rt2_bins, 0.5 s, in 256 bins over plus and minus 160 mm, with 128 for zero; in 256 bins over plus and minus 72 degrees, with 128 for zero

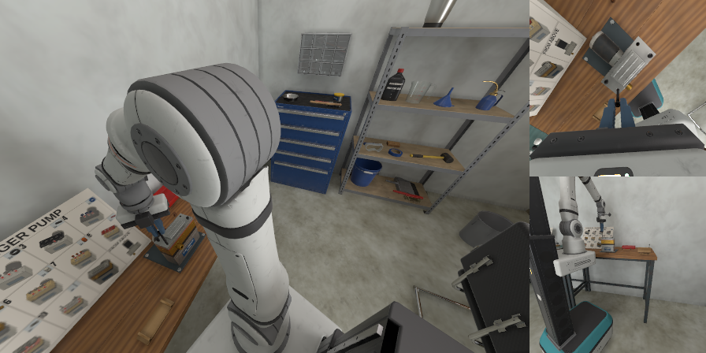R 423 53 1021, 0 1 -100, -41 -91 -1, 9. Base. Head -51 40. Camera -23 84 1496, 48 -59 -64, -77 -63 0

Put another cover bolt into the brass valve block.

0 128 129 119 128 128 128 255 128 128 128 128 128
